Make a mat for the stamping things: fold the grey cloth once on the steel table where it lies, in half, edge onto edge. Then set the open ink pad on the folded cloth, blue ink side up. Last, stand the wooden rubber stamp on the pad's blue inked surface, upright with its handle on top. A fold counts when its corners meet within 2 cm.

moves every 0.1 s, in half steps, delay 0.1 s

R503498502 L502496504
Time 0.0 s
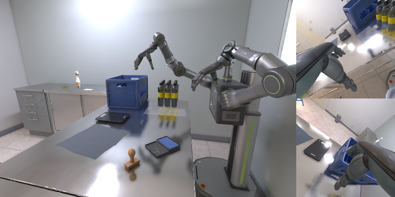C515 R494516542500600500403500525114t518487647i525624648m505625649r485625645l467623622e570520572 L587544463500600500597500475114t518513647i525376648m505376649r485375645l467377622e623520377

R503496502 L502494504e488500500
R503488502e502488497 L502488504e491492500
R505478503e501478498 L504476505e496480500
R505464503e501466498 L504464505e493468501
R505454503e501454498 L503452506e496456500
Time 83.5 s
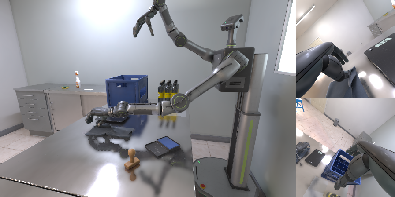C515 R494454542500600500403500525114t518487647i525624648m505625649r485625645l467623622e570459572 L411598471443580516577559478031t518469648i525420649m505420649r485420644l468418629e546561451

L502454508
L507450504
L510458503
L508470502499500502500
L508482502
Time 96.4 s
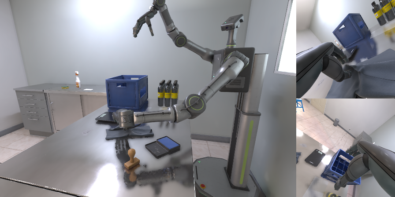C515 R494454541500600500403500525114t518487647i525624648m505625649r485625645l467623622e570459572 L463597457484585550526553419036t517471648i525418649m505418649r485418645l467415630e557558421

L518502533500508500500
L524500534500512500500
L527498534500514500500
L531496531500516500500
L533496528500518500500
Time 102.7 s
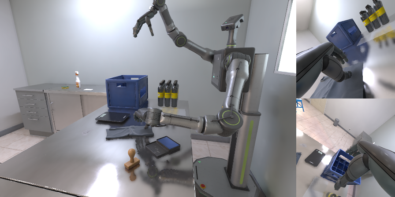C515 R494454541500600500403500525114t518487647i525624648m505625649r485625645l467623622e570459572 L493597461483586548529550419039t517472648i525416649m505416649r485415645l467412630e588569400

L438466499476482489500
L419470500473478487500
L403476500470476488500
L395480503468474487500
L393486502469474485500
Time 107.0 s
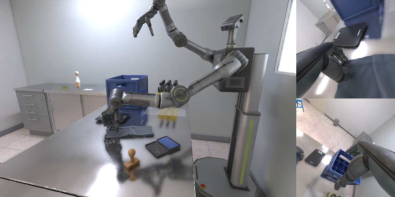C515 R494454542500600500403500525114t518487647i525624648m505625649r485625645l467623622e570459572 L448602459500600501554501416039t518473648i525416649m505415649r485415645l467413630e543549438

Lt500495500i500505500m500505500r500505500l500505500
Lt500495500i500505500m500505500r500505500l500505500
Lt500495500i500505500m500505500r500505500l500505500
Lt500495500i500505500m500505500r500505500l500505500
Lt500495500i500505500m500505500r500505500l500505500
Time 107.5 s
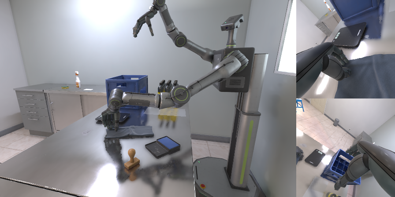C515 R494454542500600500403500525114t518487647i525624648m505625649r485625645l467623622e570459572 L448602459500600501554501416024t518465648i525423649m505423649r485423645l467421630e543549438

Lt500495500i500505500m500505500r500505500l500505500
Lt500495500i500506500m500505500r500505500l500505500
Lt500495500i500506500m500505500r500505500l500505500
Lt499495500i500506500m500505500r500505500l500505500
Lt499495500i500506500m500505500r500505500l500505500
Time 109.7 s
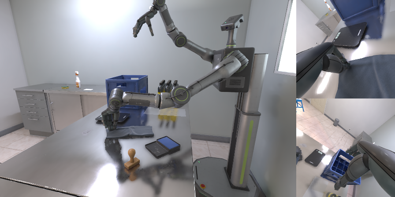C515 R494454541500600500403500525114t518487647i525624648m505625649r485625645l467623622e570459572 L447601459500600501556501417000t517445648i525438650m505441648r485442645l467440630e543549438

L482486499500484500500
L481490501500482500500
L484492500500484500500
L486494501499488502500
hold
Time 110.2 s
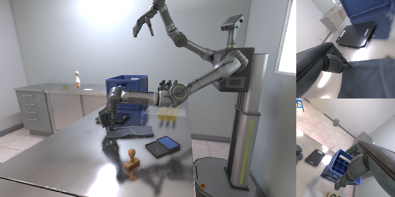C515 R494454542500600500403500525114t518487647i525624648m505625649r485625645l467623622e570459572 L443600458500600501564501423000t517445648i525438650m505441648r485442645l467440630e541546440

Lt501504500i500501499m500498500r500496500l500496500
hold
Lr500497500l500497500
Lt503481492i498512495m500504498
Lt503476490i498514494m500506497
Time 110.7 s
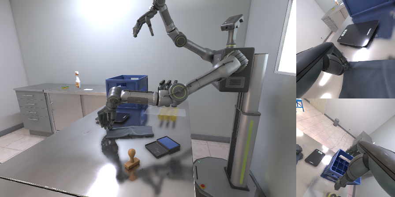C515 R494454541500600500403500525114t518487647i525624648m505625649r485625645l467623622e570459572 L442600458499600500565501424000t517449647i525438650m505439648r485439645l467436630e540546440

Lt503481493i499511496m500505499
L506492501t503493496i500503498m500498500r500495500l499495501
L505486503500498500500t502512500i501491500m500491501r500487500l499489501
L502484505500494500500t501522500i501481501m499476503r500481501l500485500
L499486511502490501500t500525502i501481501m500482501r501488500l501485499
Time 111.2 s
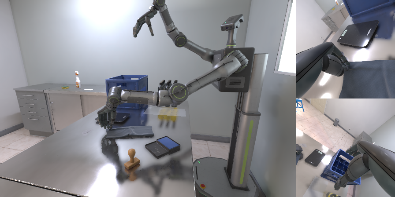C515 R494454541500600500403500525114t518487647i525624648m505625649r485625645l467623622e570459572 L442599458499600500566501425008t518455646i526430650m504430650r485427645l466426631e541546440

L495490518502484504500t499517501i500487500m500488499r500490500l500489499
L490492522504478505500t500507500l500493500
L487496527504476505500t500501500l500497500
L486498533504474505500
L487502534504474505500t501499500i499501499
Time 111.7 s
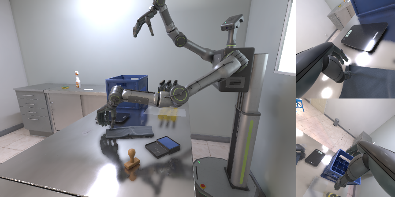C515 R494454541500600500403500525114t518487647i525624648m505625649r485625645l467623622e570459572 L439598462497600503576504435036t517472648i526417650m504418649r485417645l467415630e542550441

L487504534502476504500t501499500
L490504529502482504500i499501500
L493502521502486504500
L498500515
hold
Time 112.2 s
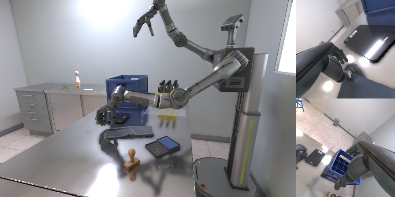C515 R494454542500600500403500525114t518487647i525624648m505625649r485625645l467623622e570459572 L436600467495600504583507445035t518471647i525418649m504418649r485417645l467415630e543554444

L502496504499498502500
L503496502
hold
hold
L503500502
L503502502
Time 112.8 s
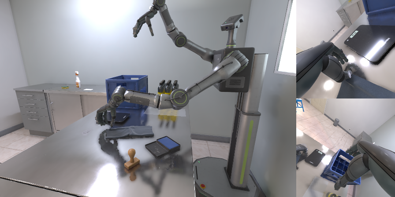C515 R494454542500600500403500525114t518487647i525624648m505625649r485625645l467623622e570459572 L436600468494600504584507445035t518471647i525418649m504418649r485417645l467415630e543554444

L503506502
L502508501
L502512501
L502512501
L502510501
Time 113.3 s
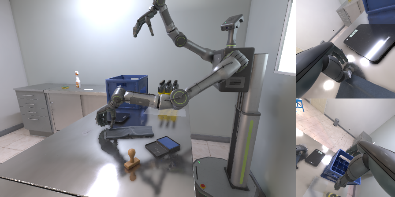C515 R494454542500600500403500525114t518487647i525624648m505625649r485625645l467623622e570459572 L436602468494600504584507445035t518471647i525418649m504418649r485417645l467415630e543554445

L502506501
Lt500500501
hold
hold
hold
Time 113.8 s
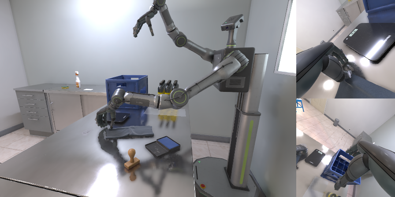C515 R495454542500600500403500525114t518487647i525624648m505625649r485625645l467623622e570459572 L435603468494600504584507446035t518471648i525418649m504418649r485417645l467415630e543554445

hold
L500504500
L496504500t499501500
L489504499500498500500
L483504497500496500500
L481504496
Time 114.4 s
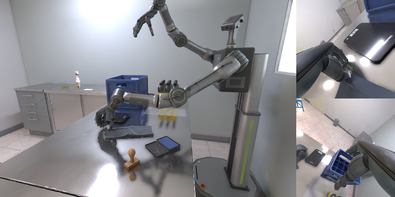C515 R495454542500600500403500525114t518487647i525624648m505625649r485625645l467623622e570459572 L434603467495600503584506446035t518471648i525418649m504418649r485417645l467415630e541551447

L480504495501496503500
L486504497501496503500
L489504499t499500500
hold
hold
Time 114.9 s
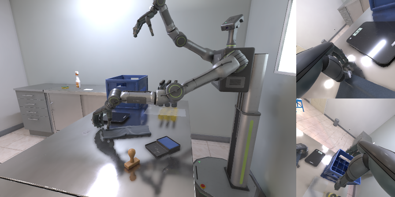C515 R494454542500600500403500525114t518487647i525624648m505625649r485625645l467623622e570459572 L429603467494600504585507448035t518471648i525418649m504418649r485417645l467415630e537545450

hold
hold
L506504501500500500500
hold
hold
hold
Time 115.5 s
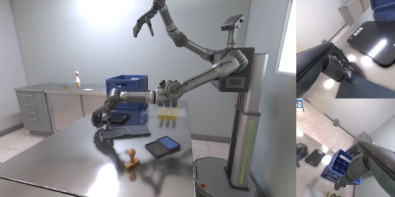C515 R495454542500600500403500525114t518487647i525624648m505625649r485625645l467623622e570459572 L429603467494600503585507448035t518471648i525418649m504418649r485417645l467415630e537544451

L506496501t500501500i500498500m500498500r500499500l500498500
L506486501t500506500i500495500m500495500r500495500l500495500
L506480501500494500500t500510500i500492500m501492500r500492500l500492500
L509474500500488500500t500511500
L513472498498478499500t500505500m500496500
L516472493499472497500t501500500
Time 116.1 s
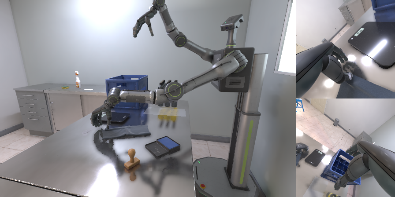C515 R494454541500600500403500525114t518487647i525624648m505625649r485625645l467623622e570459572 L429601466495600503587506451053t517481648i525410649m505410649r485409645l467407630e539547449

L518474489499464497500t500498500
L521480484499460497500
L522484482498456499500
L523486481498456499500
L523488481498456499500
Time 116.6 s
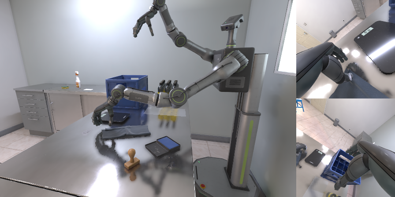C515 R494454542500600500403500525114t518487647i525624648m505625649r485625645l467623622e570459572 L432597463496600501597504475052t518479648i525410649m504409649r485409645l467407630e544555445

L523490483499456497500
L521496487501456498500
L518498489501456498500
L517502491499456497500
L516502493498456499500
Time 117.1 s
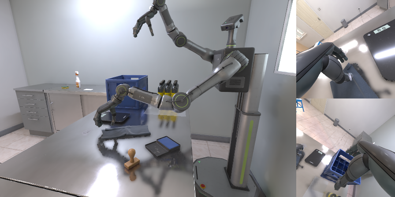C515 R494454542500600500403500525114t518487647i525624648m505625649r485625645l467623622e570459572 L436596460497600501600503505052t518479648i525410649m504409649r485409645l467407630e547560445

L515502494498456499500
L515502494498458499500
L514502496498466499500
L511500497498474499500
L508498498500484500500
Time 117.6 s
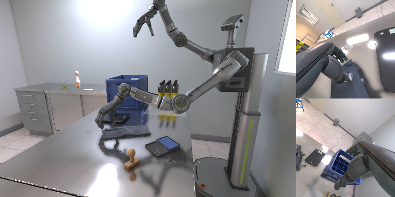C515 R494454542500600500403500525114t518487647i525624648m505625649r485625645l467623622e570459572 L438597458498600499594502533052t518479648i525410649m504409649r485409645l467407630e547563449

hold
hold
L503498502
hold
hold
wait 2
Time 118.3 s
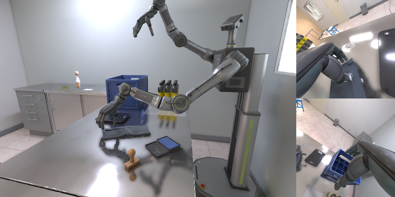C515 R494454542500600500403500525114t518487647i525624648m505625649r485625645l467623622e570459572 L438598458498600499593502537052t518479648i525410649m504409649r485409645l467407630e547563450

hold
L502496501
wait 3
L503504502
L503512502
L503520502499500502500
L503524502
L503522502
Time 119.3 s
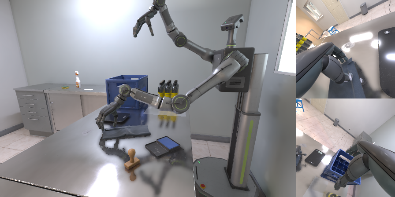C515 R494454542500600500403500525114t518487647i525624648m505625649r485625645l467623622e570459572 L438600458498600499593503537052t518479648i525410649m504409649r485409645l467407630e547564450

L503516502499500502500
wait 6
L503500499
Lt501500500
hold
hold
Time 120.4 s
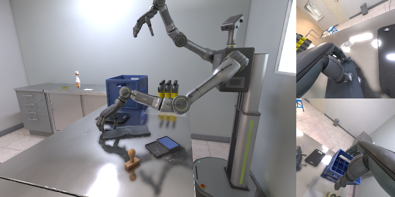C515 R494454542500600500403500525114t518487647i525624648m505625649r485625645l467623622e570459572 L438603458497600499593503537052t518479648i525410649m504409649r485409645l467407630e548565451

L505500503t500496500i500504500m500503500r500504500l500504500
L510500503t500495500i500506500m500505500r500506500l500506500
L511500504
L513500505t500496500i500506500m500505500r500506500l500505500
L513500505t500496500i500506500m500505500r500506500l500506500
L513500505t500497500i500506500m500505500r500506500
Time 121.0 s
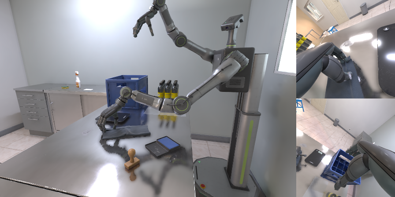C515 R494454542500600500403500525114t518487647i525624648m505625649r485625645l467623622e570459572 L439603459497600499593503537040t518474648i525417649m505415649r485416645l467414630e549566450

L513500505t500497500i500506500m500505500r500506500l500505500
L513500505t499497500i500506500m500505500r500506500l500505500
L513500505t499497500i500506500m500505500r500506500l500505500
L513498505t500497500i500506499m500505500r500506500l501505500
L513498505t500497500i500506499m500505500r500506500l501505500
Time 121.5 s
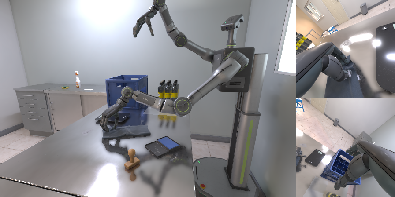C515 R494454542500600500403500525114t518487647i525624648m505625649r485625645l467623622e570459572 L441603459497600499593503537025t518467647i525427650m505423649r485426645l467422630e550568450

L513498505t500497501i500506500m500505500r500506500l500505500
L513498505m500505500r500506500l500505500
L513498505t500497500i500504500m500505500r500506499l500505500
L512500507t500496500i500506500m500505500r500506499l500505500
L510500506t500496500m500505500r500506500l500505500
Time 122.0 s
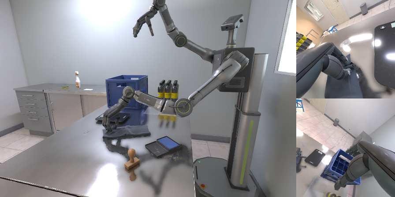C515 R494454542500600500403500525114t518487647i525624648m505625649r485625645l467623622e570459572 L443603460497600499593503538011t518461648i525434649m505431649r485435645l467430630e552569449

L509498505t500497501i500506500m500505500r500505500l500505500
Lt500496500i500506499m500505500r500505500l500505500
Lt500495500m500505500l500505500
Lt500494500m500505500l500505500
Lt500494500m500506500
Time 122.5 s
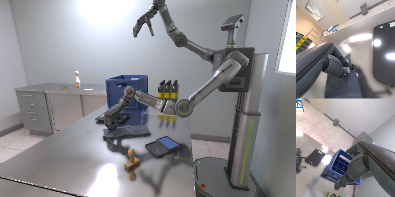C515 R494454542500600500403500525114t518487647i525624648m505625649r485625645l467623622e570459572 L444603460497600499593503537000t518457648i525440650m504438649r485443645l467438630e552570449

Lt501492498i500505498m500502499
Lt502477491i499514494m501506497
Lt504464483i497522490m501509494
Lt505460480i496525488m501510494
Li495524489
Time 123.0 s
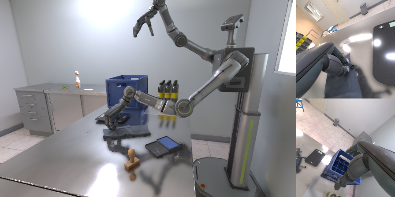C515 R494454542500600500403500525114t518487647i525624648m505625649r485625645l467623622e570459572 L444603460497600499593503537000t518453648i527439650m504442648r485443645l467440630e552570449

hold
Lm502510495
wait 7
L502494501
L497490501
L494484499
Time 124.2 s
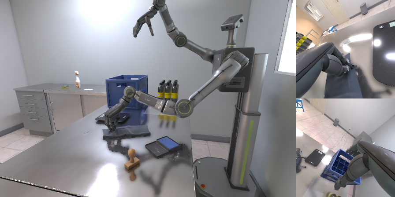C515 R494454542500600500403500525114t518487647i525624648m505625649r485625645l467623622e570459572 L444603460497600499593503537000t519453648i527439650m506442649r485443645l467440630e552570449

L489480499
L485478498
L483478497
L483482497
L486486497
